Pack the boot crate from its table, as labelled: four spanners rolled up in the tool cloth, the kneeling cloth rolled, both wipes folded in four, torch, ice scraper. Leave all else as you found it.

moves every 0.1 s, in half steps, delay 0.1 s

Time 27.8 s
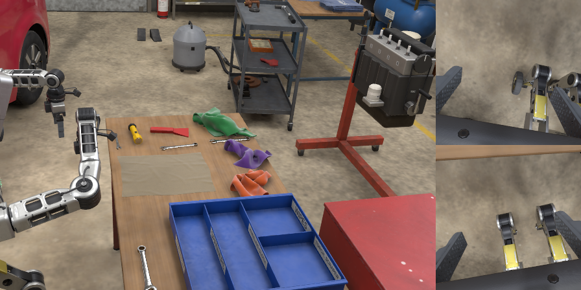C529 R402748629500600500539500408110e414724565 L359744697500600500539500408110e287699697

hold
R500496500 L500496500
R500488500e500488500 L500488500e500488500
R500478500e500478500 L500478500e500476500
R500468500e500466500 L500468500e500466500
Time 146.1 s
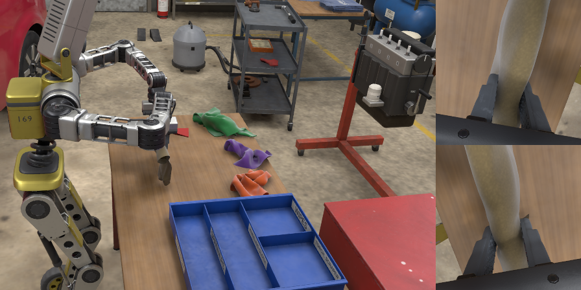C529 R460743670496599513597501523031e460686591 L454743701503599487402500478026e413683768

R491498498
L500498500
L500498500
hold
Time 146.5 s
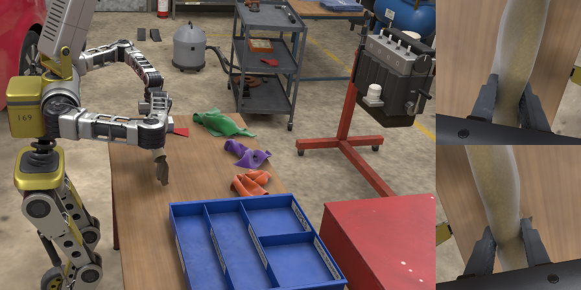C529 R458743670496599513597501522031e460685590 L451743700503599486402500478026e412683769

hold
hold
hold
hold
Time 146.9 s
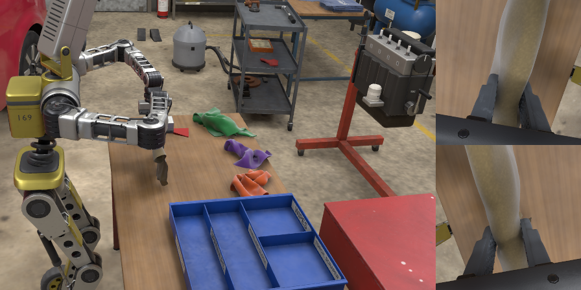C529 R458743670496599513597501522031e460685590 L451743700503599486402500478026e412683769

hold
hold
R502498501
hold
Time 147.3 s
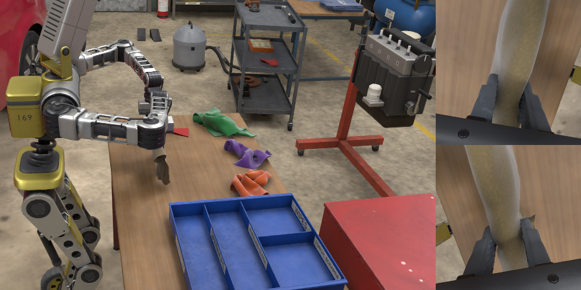C529 R458743670496599513597501522031e460685590 L451743700503599486402500478026e412683769

hold
hold
hold
hold
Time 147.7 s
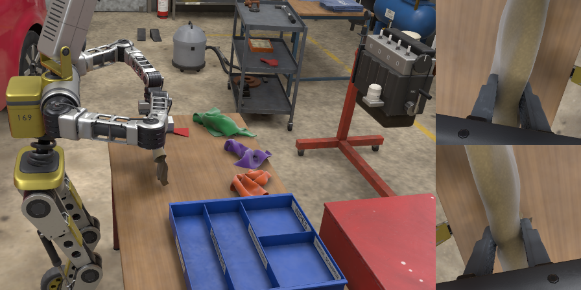C529 R458743670496599513597501522031e460685590 L451743700503599486402500478026e412683769

hold
hold
hold
hold
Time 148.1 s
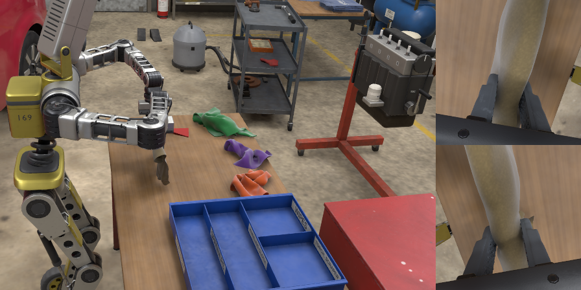C529 R458743670496599513597501522031e460685590 L451743700503599486402500478026e412683769

hold
hold
hold
hold
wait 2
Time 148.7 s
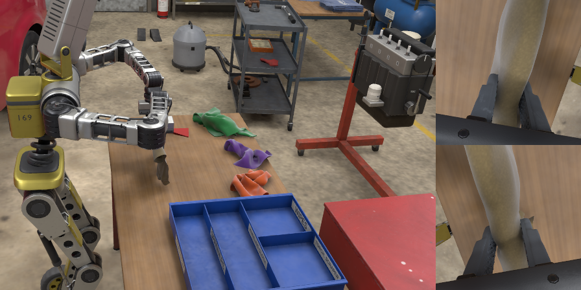C529 R458743670496599513597501522031e460685590 L451743700503599486402500478026e412683769

hold
hold
hold
hold
hold
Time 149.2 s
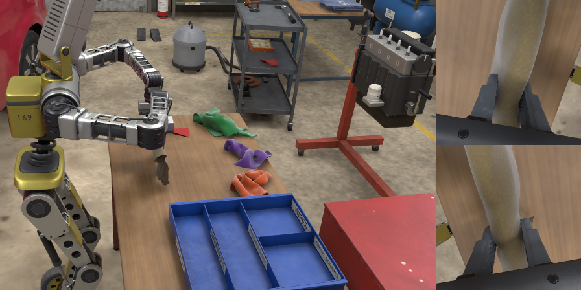C529 R458743670496599513597501522031e460685590 L451743700503599486402500478026e412683769

hold
hold
hold
hold
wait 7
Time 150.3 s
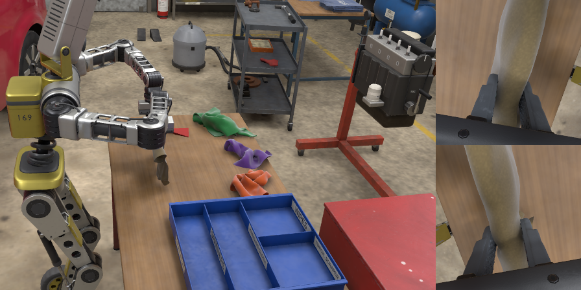C529 R458743670496599514597501522031e460685590 L451743700503599486402500478026e412683769

hold
hold
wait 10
R510510503 L510510503500498500500
R522524504502504497500 L522522507501496498500
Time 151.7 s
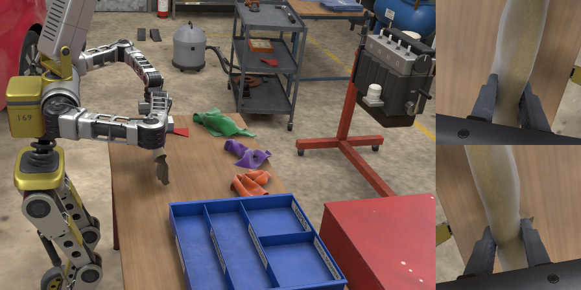C529 R458743670496599514597501522031e460685590 L451743700503599486402500478026e412683769

R532532506503504492500 L533532509502496494500
R540534507502502487500 L541534512504498488500
R547538510503502480500 L548538516506498482500
R556544511505504474500 L554544517506498475500
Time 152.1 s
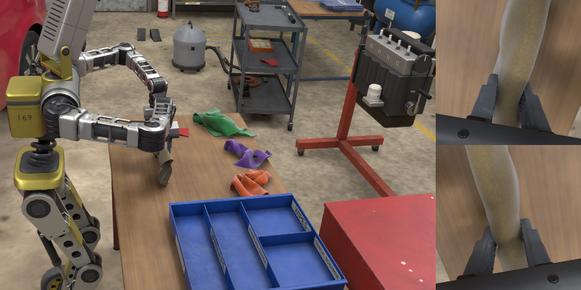C529 R466750672503599516597494522031e460688591 L459750702509599488403506478026e414686768

R562546513507504470500 L559546518507498470500
R565544513508502469500 L561546518508498469500e504520495
R563542512508504466500 L561546518509498467500e506520492
R563542509508504466500 L560544517509498467500e508524489
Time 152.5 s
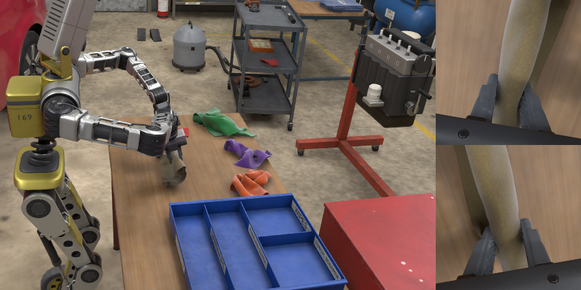C529 R478760674523595520594472521031e460692593 L472760705530595492406528479026e414691767

R560538509508504466500 L555540516509496467500
R557532510508504466500 L550534517509496467500
R551528508509504467500e497524510 L544530518509498467500
R547524507509504467500 L540528517509498467500
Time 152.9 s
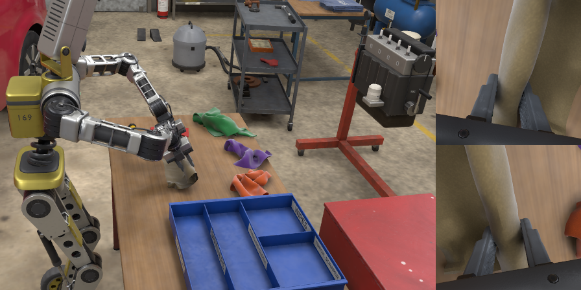C529 R490768677546586525584450519031e460698595 L483768707551586497416550480026e416697765

R541520505509504467500 L534522515509498467500
R532518504509504467500 L525520513509498467500
R524514501508504469500 L516516512508498469500
R516510499507504470500 L510512510509498472500
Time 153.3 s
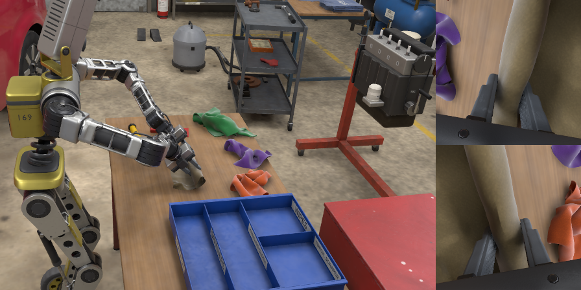C529 R497773679564571529570431516031e459704596 L490773709570571501430569484026e415704763

R508508496507504473500 L504510508507496473500
R502506494508504476500 L498508506508498476500
R500502493505504484500 L496504505503498485500
R502498494
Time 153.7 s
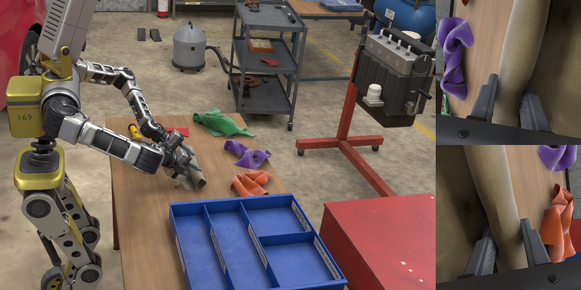C529 R498775679575558532557419513031e457711597 L491775709582558504443581487026e412712763

hold
hold
R502498494 L498502506503498500500
R502498494502502501514 L498504506503498500514
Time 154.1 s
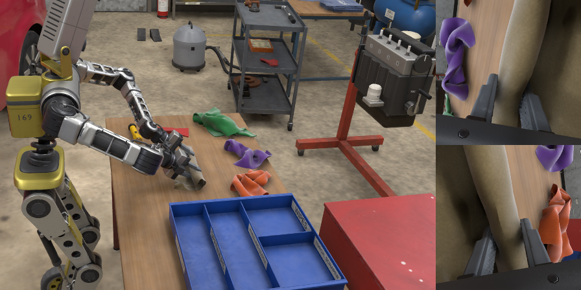C529 R498775679576557532556418513031e456712597 L491775709582557504444582487026e412713763

R502496494502502501507 L495502506501498498509
R498496496502502501495 L496496502501498498505
R496496499
R494498498500500500503 L496498499500500500500
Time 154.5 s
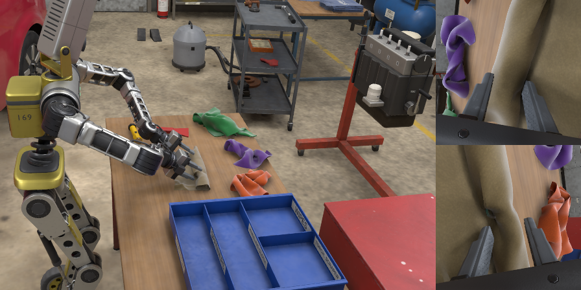C529 R498775678576557531556418512040e456712596 L490775710582556506445582487037e411713763

R488496496 L490496497e500496503
R482496494500500500503e502494497 L482494494500500500505e499494504
R476494495 L478492493
R475492494 L474492495500500500504
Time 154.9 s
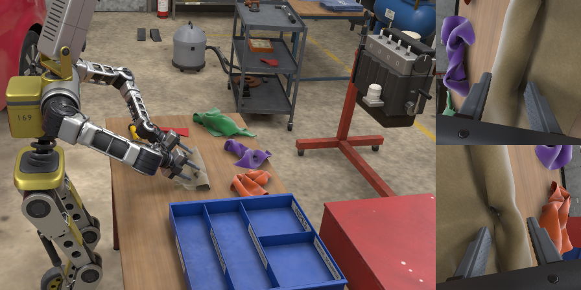C529 R495774677576557531556418512045e456712595 L488774709582556506445582487042e411713763

R470488490499500502500 L471488496499500502500
R469482488499500504507 L468482496499500504506
R469476488498500509500 L467474498498500509500
R469470485496500512506 L464470498496500512506
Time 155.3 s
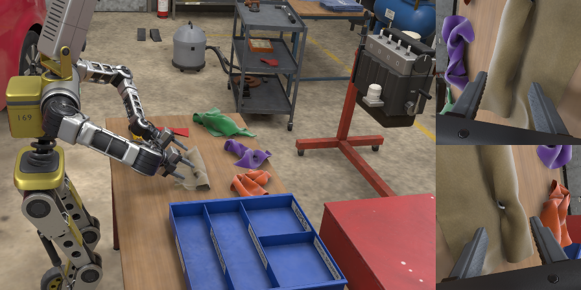C529 R489771675575559531558419512052e456710593 L481771708581558505443581487052e409712766

R469460482494500518500 L464460498494500518500
R467456484495500524500 L466456500495500524500
R480470490495500516500 L478470499497500518500
R492490497498500506500 L493490500
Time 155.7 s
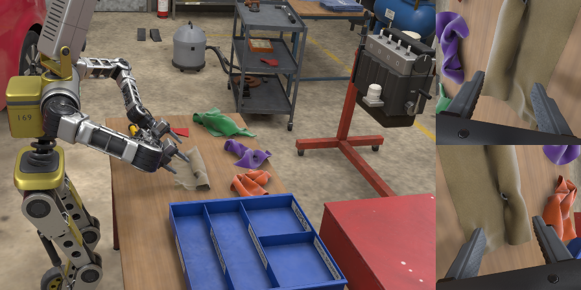C529 R482762672566569529568428514058e457704588 L474763708573569503432572484058e407705770

hold
hold
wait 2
R503502500
L502500501
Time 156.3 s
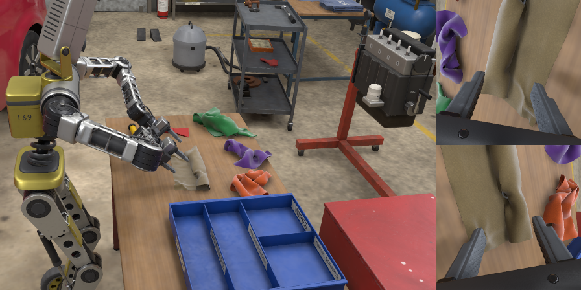C529 R482762672565570529569429515058e457703588 L473762708572570503431571484058e407704771

hold
hold
hold
R500500497502512507503 L499502504495488504503e508494496
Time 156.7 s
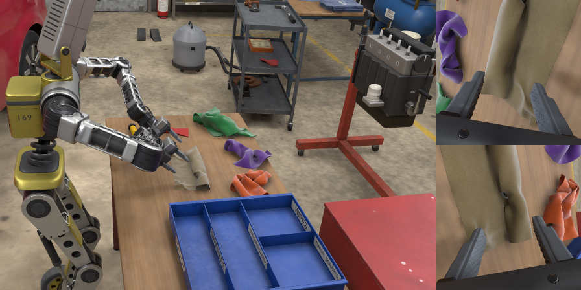C529 R482762672565570529569429515058e457703588 L474762708572570503431571484058e407704771

R500500493505524514497e503498512 L497502508488476509500
R500502493505530516500 L496500509487470511495
R502500494507530515500 L496500509487470511500
R500502493507530515500 L497502508487470511500
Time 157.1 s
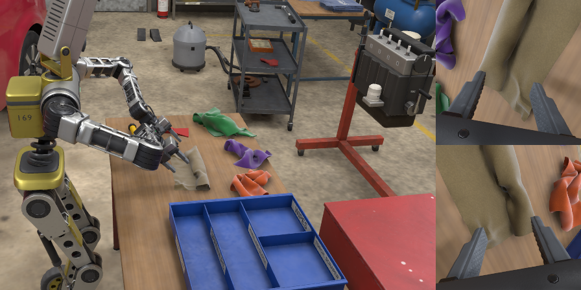C529 R482762670563575521576436500055e458703590 L473763710566574510431565467056e409703769

R500502490505530516500 L497502508486470512500
R500502490505530516500 L495502506486470512500
R500500493507530515497 L495502506487470511496
R500502493508528516500 L497502508487470511500
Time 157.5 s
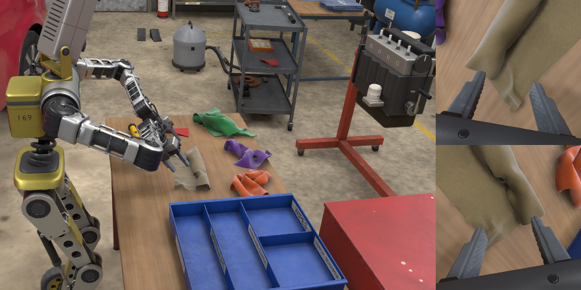C529 R482763668558581511581445479055e458705592 L472763712557581515436555447052e411705768

R499502492507528518500 L496500509487472511500
R499500492505530516500 L494500508487472511500
R498500493507530515500 L495502506487470511500
R498502493507528515500 L495502506486470512500
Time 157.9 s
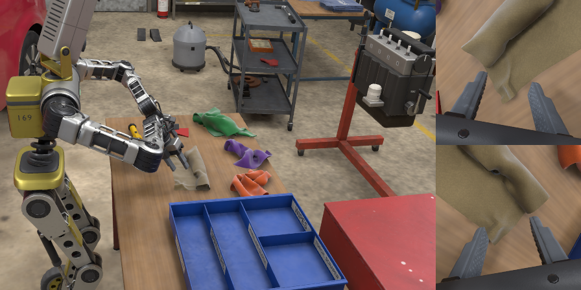C529 R482763667549587504580457459052e458707593 L471763713546587519445544429052e411706766

R500502493505528516496e501500506 L495500506486470512497
R499500494505530516500 L495500506487472511500
R501498496507530515500 L495502506487472511496
R499500494507528515500 L495502506487470511500
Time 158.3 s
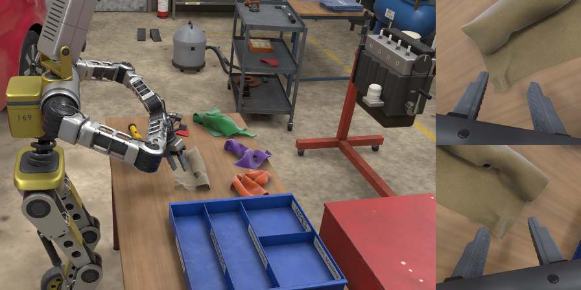C529 R481763666539592499574468440048e458708594 L470763715535592519459533415048e412707765

R498500493505528516500 L495500506487470511500e504496498
R498500493505530516500 L495500506487472511500
R499500494507530515497 L496500505487472511500
R499502494507528515507 L495502504486470512503
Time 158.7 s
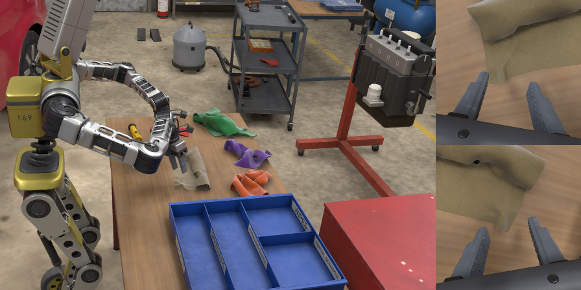C529 R481763664527596496562479424048e457709595 L469764716523596516477521405048e413707765

R498500493507528515500 L496502505487470511496
R496500495505530516500 L496500505487472511495
R498502496505530516500 L496500505487472511500
R498502496507528515500 L496500505487470511497
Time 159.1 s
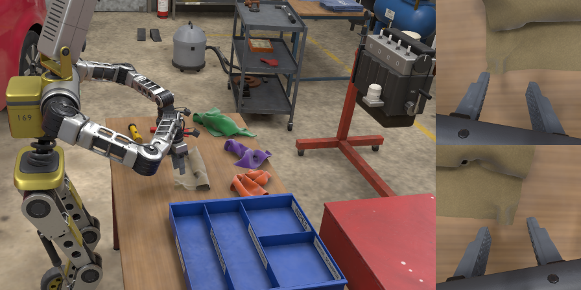C529 R481763663515599496546489412045e457711595 L468764717512599510496511401046e413708764

R498500496507528515497 L495500504487470511496
R499498494505530516500 L495498504486472512500
R500500497507528515500 L496498505487474511500
R498502499504518508500 L498500503492482507500
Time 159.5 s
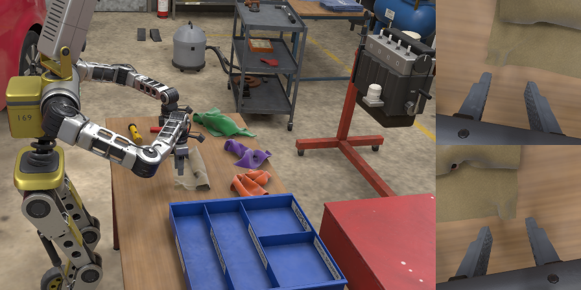C529 R480763662503600499527498404042e456712595 L467764718502600502517502402042e412709764

R498500499502506504500
hold
hold
R500514503500500500497e500498503 L500514503500502500503
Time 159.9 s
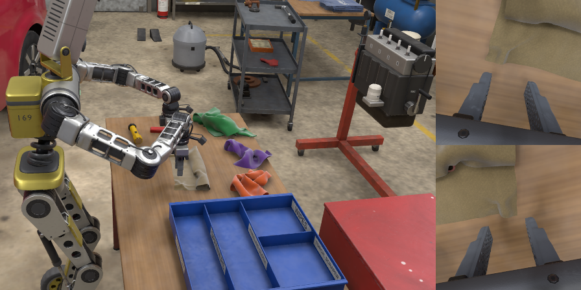C529 R480763662500600500522500402042e456713594 L467764718500600500523500403042e412710764

R501530506498500499495 L502528504500502500495
R500536507 L502534507
R500536507500498500500 L504534505
R498536506 L504534505
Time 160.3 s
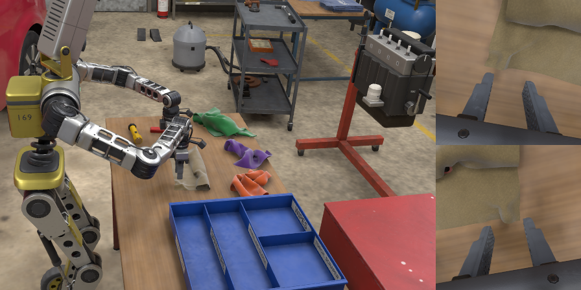C529 R480769663500600499522499402037e455714596 L467769719500600500522500402037e411711764

R498536506500500500497 L505534506501500498497
R499534504 L505532506501500498507
R499532504 L504532505
R499532502 L502532501
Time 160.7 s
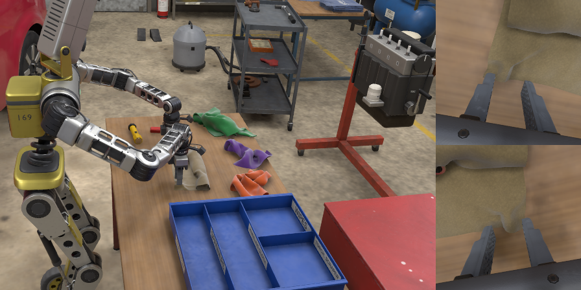C529 R480777664500600499522499402034e454717597 L468776720500600501522501402034e411714763

R499532502 L501532498
R500522500 L501520498
hold
hold
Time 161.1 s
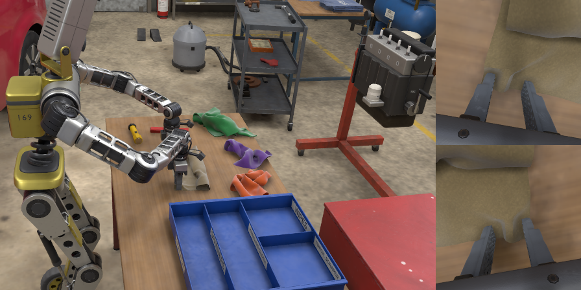C529 R480782664500600499522499402034e453720598 L469782720500600501522501402034e410717762

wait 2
L500500500
R500502500 L500502500
R500504500 L500506500
R500506500 L500508500
R500508500 L500506500
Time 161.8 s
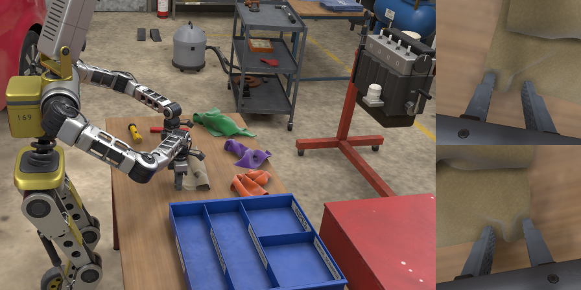C529 R480782664500600500522500402034e453720598 L469782720500600501522501402034e410717762

L500508500
R498506499500498500490 L500508500499500502490
R499506502500498500490 L500506497499500502490
R498506503500500500490 L501506496500500500490
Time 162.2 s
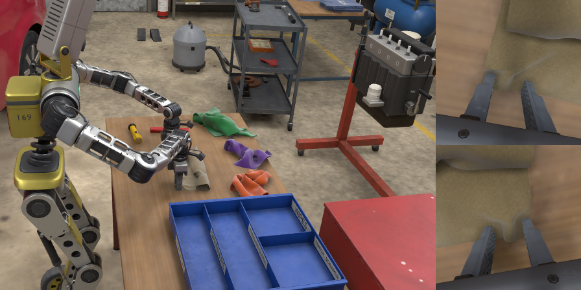C529 R480782664500600500522500403029e453720598 L469782720500600500522500402029e410717761

R498508506 L501506496
R498506506499500502492 L499506494500500500493
L500506493
R498506503500500500496 L499506494499500502495
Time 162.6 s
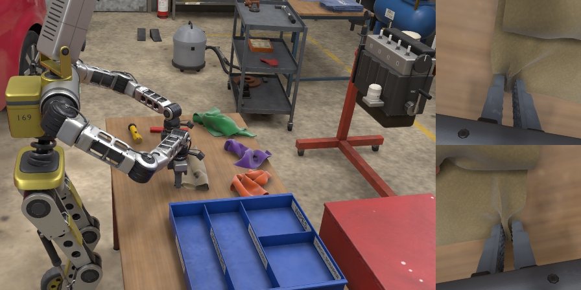C529 R480782666500600500522500403011e453720599 L469782719501600500522500402012e411717761

R498506506 L499506494
R498506506 L501506496502500501495
R498506506 L501506496
L501506496
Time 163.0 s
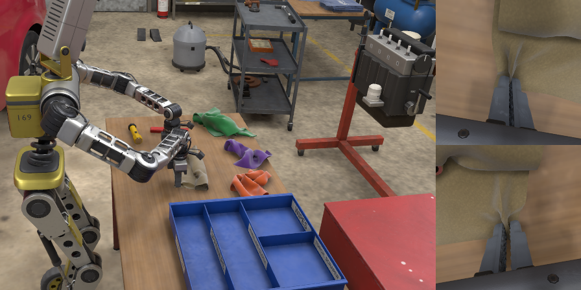C529 R479782666501600500522500403007e453720600 L469782718500600501522500403002e411717760

R498506503
L500506497
hold
hold
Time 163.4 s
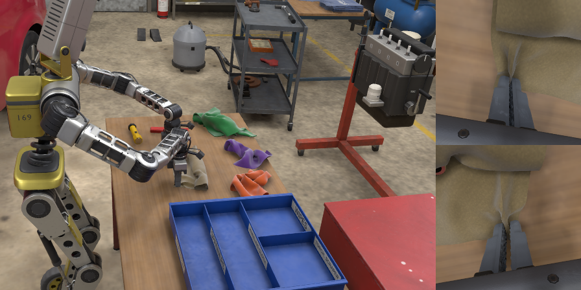C529 R479782667501600500522500403007e453721600 L469782718500600501522501403002e412717760

hold
R500500500 L497498498497500500500
R501492498 L497490498
R506480499 L502480501497500500500
R509470502 L508472503
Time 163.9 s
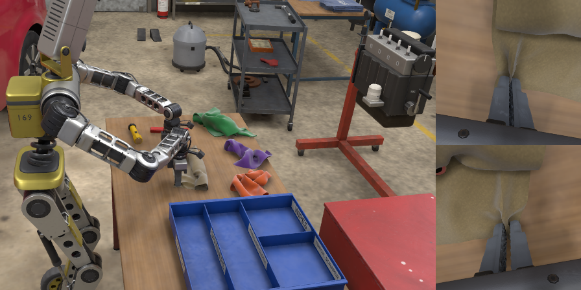C529 R479781667500600500522500403007e453720600 L469781718500600500522500403002e411717760

R515464503 L511466505
R520462507 L515464506
R530462507 L524462508
R537464507 L531464508
